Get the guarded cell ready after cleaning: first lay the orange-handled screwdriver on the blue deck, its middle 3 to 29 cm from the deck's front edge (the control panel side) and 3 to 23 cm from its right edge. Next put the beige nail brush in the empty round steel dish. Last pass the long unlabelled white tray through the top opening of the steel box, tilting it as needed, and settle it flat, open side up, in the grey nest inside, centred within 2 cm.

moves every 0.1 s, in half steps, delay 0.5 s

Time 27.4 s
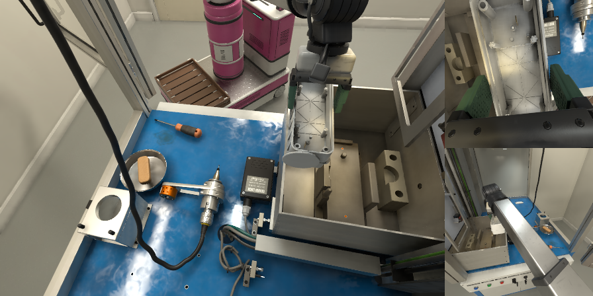C558 R540604333492593464402500519080e536567376

R540586477
R526584485
R512564493
R507544495
R502516499
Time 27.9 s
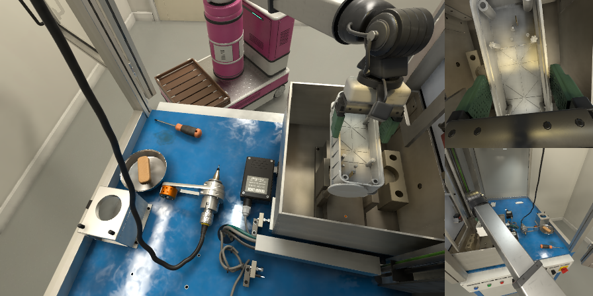C558 R561615321493592463402500520080e556574363

hold
hold
R498496501
hold
R498504501496500502500
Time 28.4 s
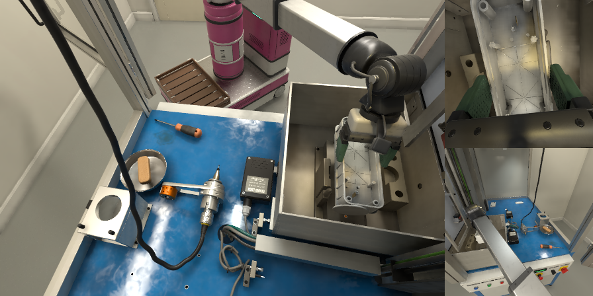C558 R567633317493592463402500519080e563592359

R499516503490500502500
R500530504488500503500
R498536505488500503500
R500534504492500501500
R499530503
R499522503
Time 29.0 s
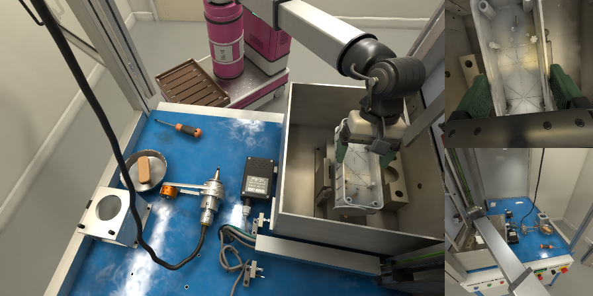C558 R567633317493592462402500519080e563593359

R498516501
R499506503
hold
hold
R498498501500500500514
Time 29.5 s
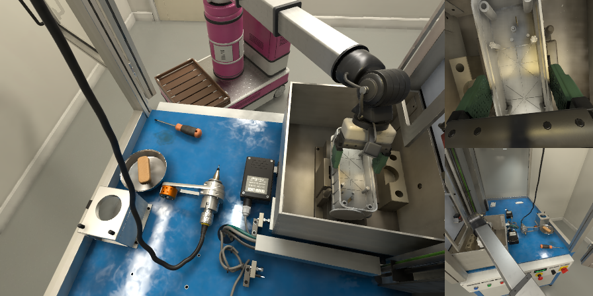C558 R568643318491589455402500519080e564603363

hold
hold
hold
R498482501
R498456501
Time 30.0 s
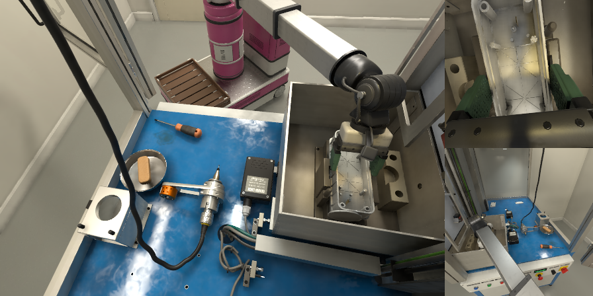C558 R567645318491589455402500519080e564606364

R493428503
R482410509504500498500
R462408518510500498500
R440416529516500496500
R426432535520500496500
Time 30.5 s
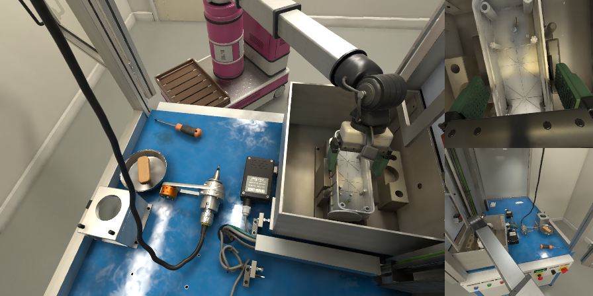C558 R568644318491589455402500519094e564605363

R422442541522500495500
R428454536520500496500
R442464528516500496500
R466480516510500498500
R483490507
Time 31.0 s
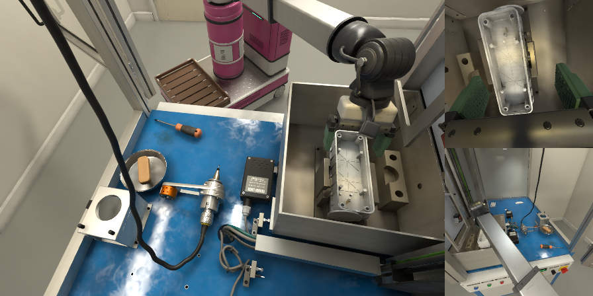C558 R559624322493592462402500520094e557586364

hold
hold
hold
hold
hold
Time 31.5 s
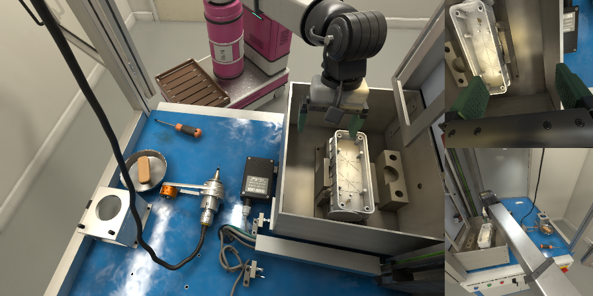C558 R546615328495597475402500519094e542575364

hold
hold
hold
hold
hold
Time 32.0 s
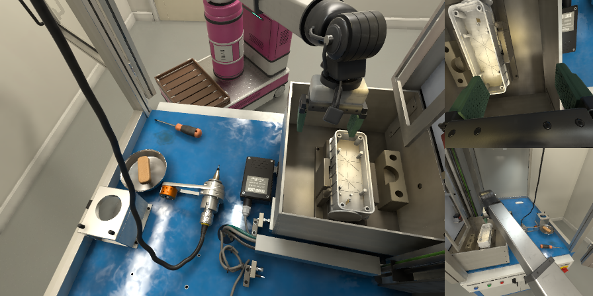C558 R545615328495597475402500519094e542575364

hold
hold
hold
hold
hold
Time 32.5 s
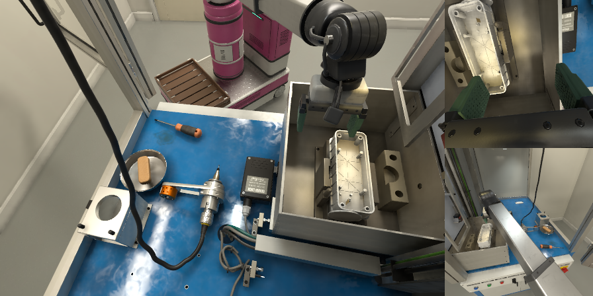C558 R545615328495597475402500519094e542575364

done
